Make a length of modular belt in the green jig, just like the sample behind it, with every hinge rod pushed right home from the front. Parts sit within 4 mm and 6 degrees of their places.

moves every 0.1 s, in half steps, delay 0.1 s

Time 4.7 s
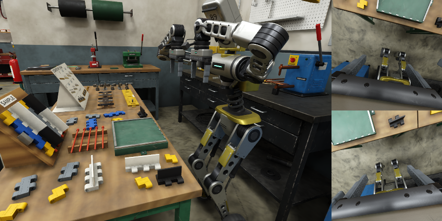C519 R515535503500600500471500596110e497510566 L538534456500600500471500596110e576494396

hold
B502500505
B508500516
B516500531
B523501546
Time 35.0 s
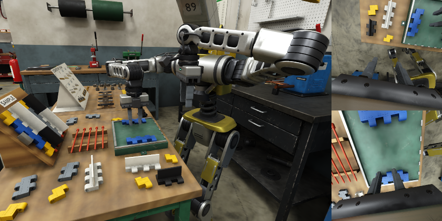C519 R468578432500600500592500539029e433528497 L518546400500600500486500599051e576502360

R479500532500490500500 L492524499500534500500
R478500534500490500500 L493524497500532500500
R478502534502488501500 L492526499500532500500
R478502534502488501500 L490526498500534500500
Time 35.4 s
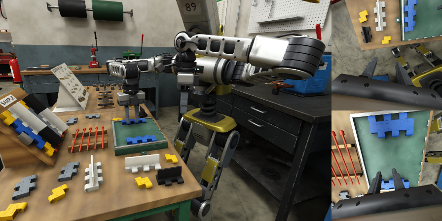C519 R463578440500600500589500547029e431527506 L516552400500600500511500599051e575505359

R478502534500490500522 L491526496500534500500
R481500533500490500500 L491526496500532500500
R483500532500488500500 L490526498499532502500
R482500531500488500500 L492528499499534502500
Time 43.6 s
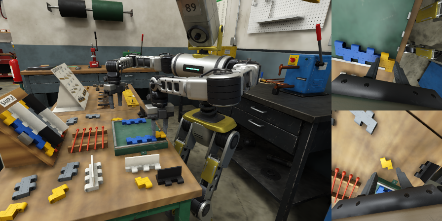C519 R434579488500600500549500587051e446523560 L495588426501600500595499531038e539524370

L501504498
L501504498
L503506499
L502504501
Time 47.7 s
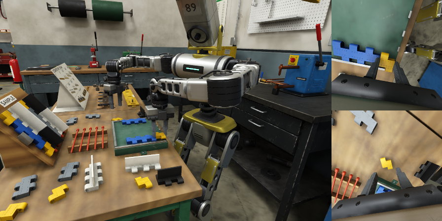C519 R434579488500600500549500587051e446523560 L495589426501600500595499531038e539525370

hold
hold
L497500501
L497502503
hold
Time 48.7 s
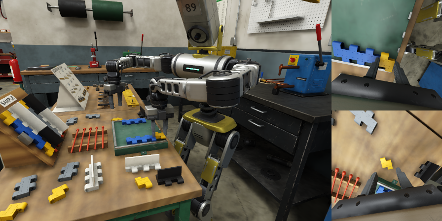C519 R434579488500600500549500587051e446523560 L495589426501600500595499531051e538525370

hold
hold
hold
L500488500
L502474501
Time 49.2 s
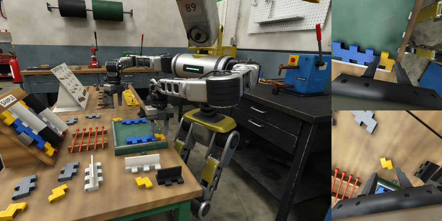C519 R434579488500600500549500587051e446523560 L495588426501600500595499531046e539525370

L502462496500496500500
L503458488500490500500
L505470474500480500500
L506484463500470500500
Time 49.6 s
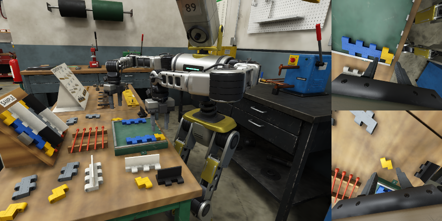C519 R434579489500600500549500587051e446523560 L496580423501600500592500539046e541521368

L506494457500466500500
L507498455500466500500e534492483
L508498458500468500500
L507498459500468500478
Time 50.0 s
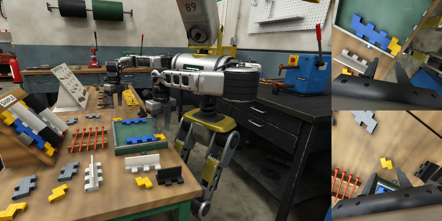C519 R434579488500600500549500587051e446523560 L497579414500600500579500561046e549519364

L508500458500468500500
L507502455500468500500
L507502455500466500500
L509500456500466500500
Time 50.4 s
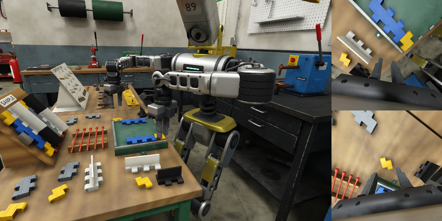C519 R434579488500600500549500587051e446523560 L499579405500600500564500577024e555520362

L511498457500468500500
L510498458500468500500
L507500459498468499500
L507500459498468499500
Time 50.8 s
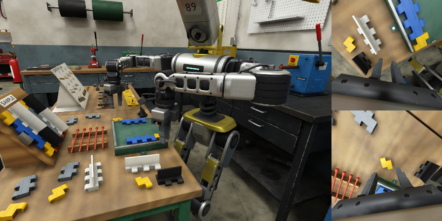C519 R434579488500600500549500587051e446523560 L501579396500600501542499591024e562520359

L507502459500466500500
L506502459500466500500e524496495
L506502459500468500500
L505502460500468500500
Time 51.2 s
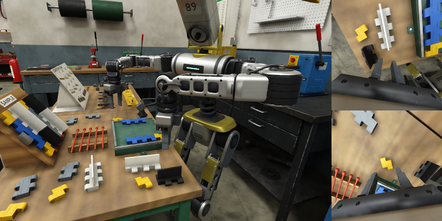C519 R434579488500600500549500587051e446523560 L502579386500600500517500599024e568520358

L507502459500468500500
L507500459500468500500
L507498459500468500500
L506500459498468499500
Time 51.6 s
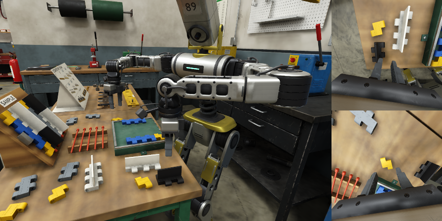C519 R434579488500600500549500587051e446523560 L504579376500600501489499599024e573520357

L506506463497472501500
L504512471499480502500
L503518484500488500500
L502520495
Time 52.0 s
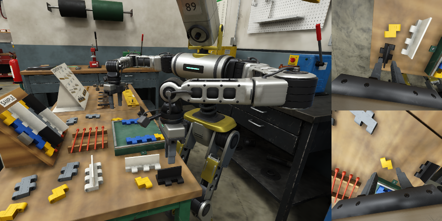C519 R434579488500600500549500587051e446523560 L505581370500600500474500597024e576521357

L500520500
L500518500500500500500
L500514500
L501510498
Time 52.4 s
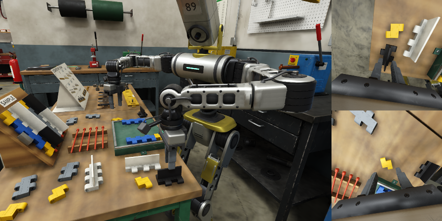C519 R434579488500600500549500587051e446523560 L505585370500600500473500596024e576523357

L501506498
L502504501
hold
L500502500
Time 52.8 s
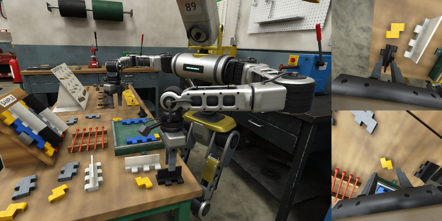C519 R434579488500600500549500587051e446523560 L505587370500600500473500596024e576524357

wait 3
L500502500
L499504502
L500508500e498494499
L500510500
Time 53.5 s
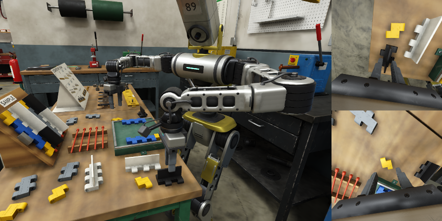C519 R434579488500600500549500587051e446523560 L505587370500600500473500596024e576524357

L500508500
L499508502
L500510500
L500512500
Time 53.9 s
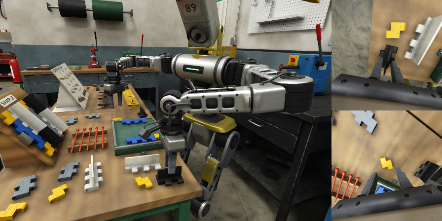C519 R434579488500600500549500587051e446524560 L505590370500600500473500596024e575524357

L500512500
L499512502
L499512502
L499512502
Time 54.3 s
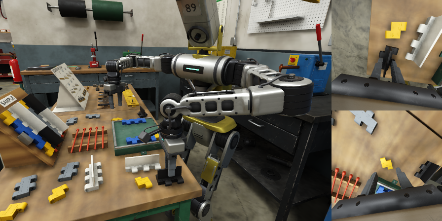C519 R434579488500600500549500587051e446524560 L505592370500600500473500596024e575525357

L500510500500498500500
L500510500
L500510500
L500508500
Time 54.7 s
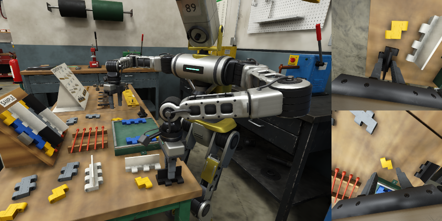C519 R434579488500600500549500587051e446524560 L505594370500600500472500596024e575526357

L499504502
L499502502
hold
hold
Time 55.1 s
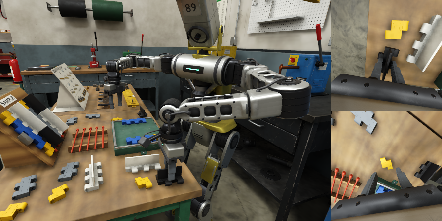C519 R434579488500600500549500587051e446524560 L505596370500600500472500596024e574527357

L500500500500500500476
hold
hold
hold
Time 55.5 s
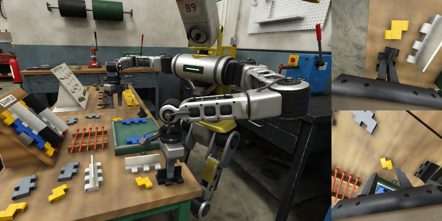C519 R434579488500600500549500587051e446524560 L505596371500600500472500596004e574527357

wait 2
L498488499
L498476499
L498460499
L498444499
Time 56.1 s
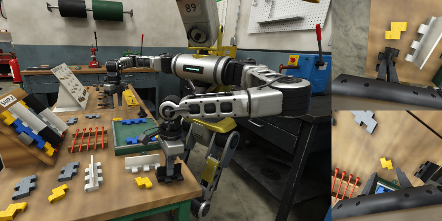C519 R434579488500600500549500587051e446524560 L505591370500600500472500596004e575525357

L498426505
L496418518
L490440546e481470503
L484470574
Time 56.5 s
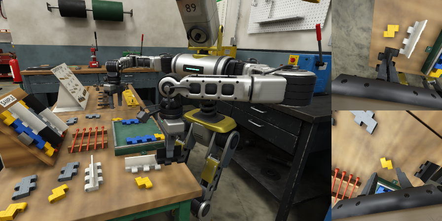C519 R434579488500600500549500587051e446523560 L503575375500600500472500596004e573518358

L479492585
L476500586500498500500
L476502588
L475498590e438492516
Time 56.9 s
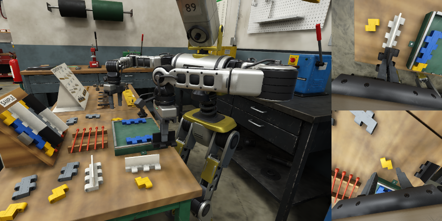C519 R434579488500600500549500587051e446523560 L499574392500600499471501596004e565517359

L473498589502498501500
L472502586
L474504587
L475500590
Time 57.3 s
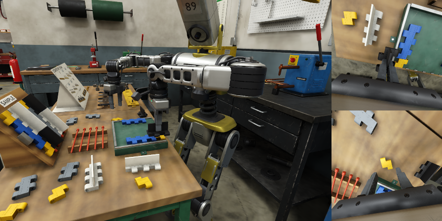C519 R434579488500600500549500587051e446523560 L493574412500600500470500595004e550517364

L476500588500498500500e430494543
L476504581
L482514564
L489524543
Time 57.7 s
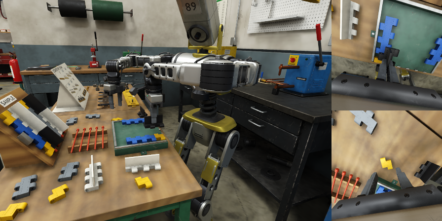C519 R433579489500600500549500587051e446523560 L488576432501600499469501595004e532517375

L497528521
L500524504
L501522498
L501518498
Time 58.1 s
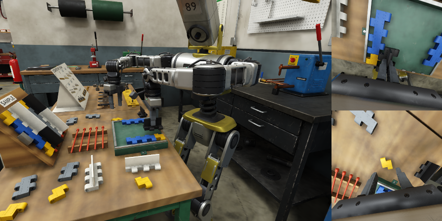C519 R434579488500600500549500587051e446523560 L487581435500600500469500595004e530519377

L501514498
L498510499
L498506499
L500504500
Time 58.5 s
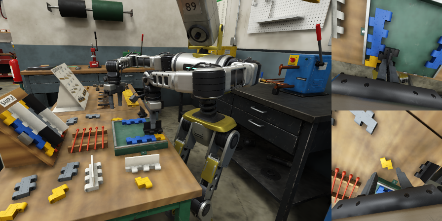C519 R434579488500600500549500587051e446523560 L487584434500600500469500595004e530521377

hold
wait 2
L499500502
hold
L500502500
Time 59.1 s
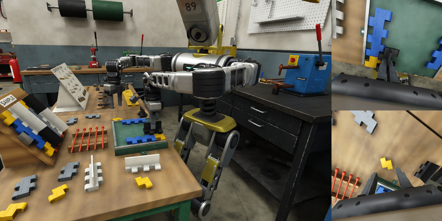C519 R434579488500600500549500587051e446523560 L487584434500600500469500595004e530522377

L500506500
L500508500
L497508501
L497508501
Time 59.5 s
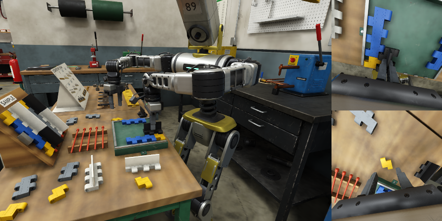C519 R434579488500600500549500587051e446523560 L487586434500600500469500595004e530523377

L500508500
L501508498
L501508498
L500506500
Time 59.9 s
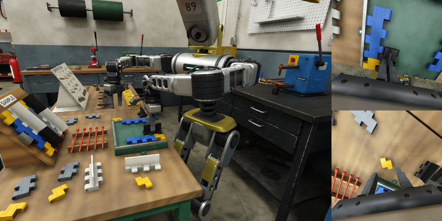C519 R434579488500600500549500587051e446523560 L487587434500600500469500595004e530524377

hold
hold
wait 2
L501498498
hold
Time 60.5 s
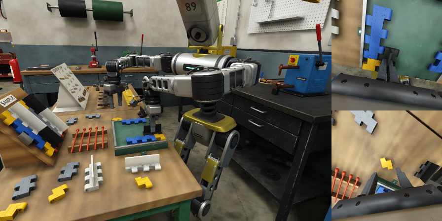C519 R434579488500600500549500587051e446523560 L487588434500600500469500595004e529524377

hold
L500500500
hold
hold
L500500500500500500514
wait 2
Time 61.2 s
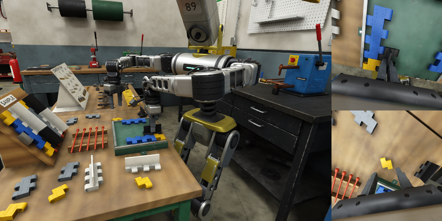C519 R434579488500600500549500587051e446523560 L487588434500600500469500595018e530524377

hold
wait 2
Re500512500 L500490500
L500476500
L499456497
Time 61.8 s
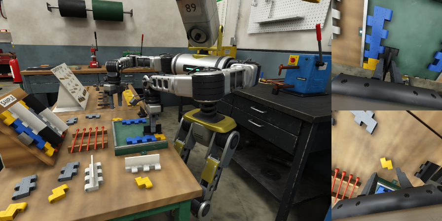C519 R434579488500600500549500587051e446524560 L487587434500600500469500595018e530524377

L500444496500502500500
L500444480500510500500
L499450462500520500500
L498470451500528500500
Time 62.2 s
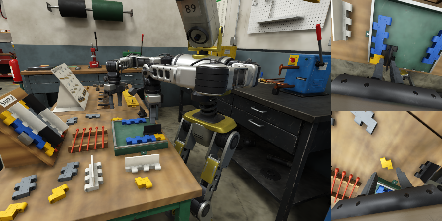C519 R434579488500600500549500587051e446524560 L487573430500600500477500597018e533517374

L497490448500532500500
L498498446500532500500
L499498445500532500500
L501500445500532500500
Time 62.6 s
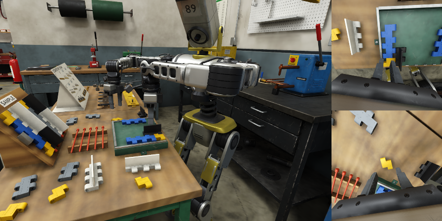C519 R434579488500600500549500587051e446524560 L487572418500600500502500600018e540518369

L500500447498532499533
L500500447498532499500
L501498445500532500500
L501500444500532500500e528496486
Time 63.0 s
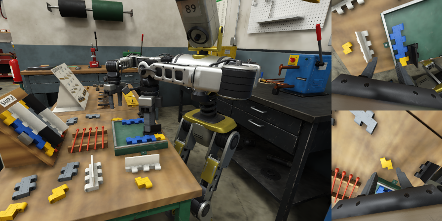C519 R434579489500600500549500587051e446524560 L487572407500600500523500597051e545519366

L501502445500534500500
L498500446500534500500
L497500444500532500500
L498500442500532500500
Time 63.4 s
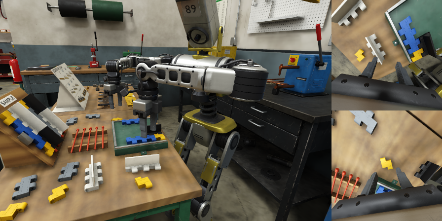C519 R434579488500600500549500587051e446524560 L486572393500600500550499587051e552519363

L499500445500532500500
L500500443497532501500
L498500442497532501500
L495500443500532500500
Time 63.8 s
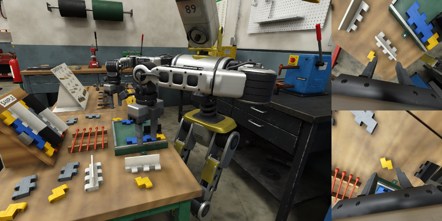C519 R434579488500600500549500587051e446524560 L486572382500600500567500574051e555520362

L494500445500534500500
L497504444500534500500
L501514445500530500500
L500544461500522500500e505512498
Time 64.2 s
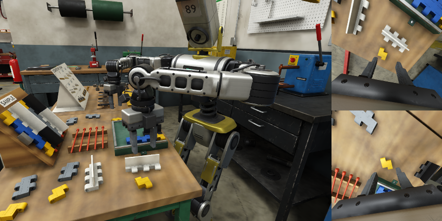C519 R434579488500600500549500587051e446524560 L485572369500600501584500555051e556520361

L497570477500514500500
L497572488497508501500
L499560497
L499542502
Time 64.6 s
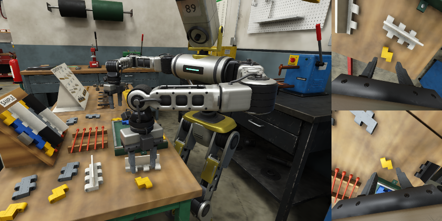C519 R434579488500600500549500587051e446524560 L485586365500600500589500546051e557525361

L499530502
L497522501
L499518502
L501514503
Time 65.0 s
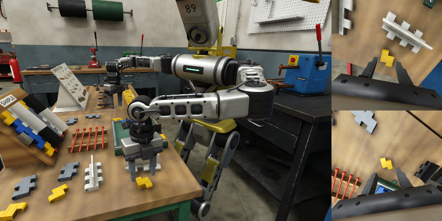C519 R434579488500600500549500587051e446524560 L485593365500600500589500546051e556530361

L500508500
L500504500
L500504500
hold
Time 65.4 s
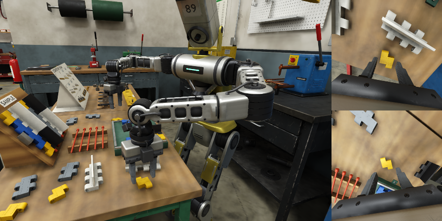C519 R434579488500600500549500587051e446524560 L485595365500600500589500546051e556530361

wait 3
L498502499
L498506499
L499510502
L499512502500498500500
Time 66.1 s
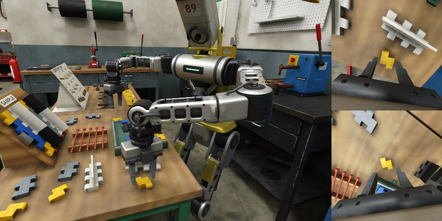C519 R434579488500600500549500587051e446524560 L484595365500600500589500546051e556531362

L499510502
L499508502
L500506500
L500504500
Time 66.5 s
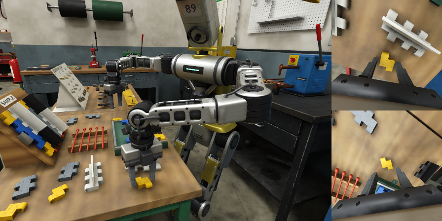C519 R434579488500600500549500587051e446524560 L484598366500600500588500547051e556532362

hold
hold
L500500500501500498460
L500500500501500498460
